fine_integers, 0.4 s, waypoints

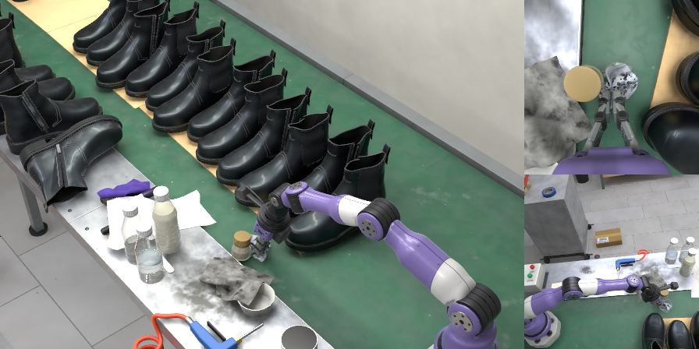R 423 -306 13, 27 -20 -94, -58 -81 0, 1. Camera 211 1052 1402, 11 -75 -65, -99 -11 -4
42323,-30629,1294,28515,-9203,4953,137

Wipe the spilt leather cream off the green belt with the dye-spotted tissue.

42510,-30746,1272,28497,-9223,4953,0
